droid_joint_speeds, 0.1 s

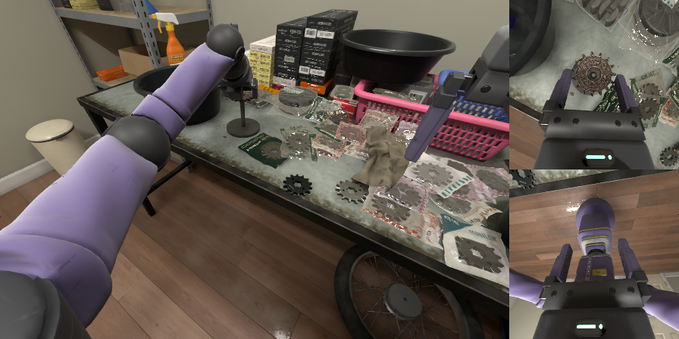R joints 134 19 -82 81 -63 111 -110, 376 -33 213, 0 0 -100, 0 -100 0, 68. L joints 90 43 -42 60 38 -80 -151, 581 366 111, 60 30 -74, 44 -90 0, 64. Torso joints 155. Camera 163 47 329, 61 40 -68, 55 -83 0

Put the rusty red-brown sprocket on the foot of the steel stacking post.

[0.00, 0.00, 0.00, 0.00, 0.00, 0.00, 0.00, 0.00, -0.31, 0.07, 0.00, 0.15, -0.02, 0.20, 0.15, 0.21, 0.000]
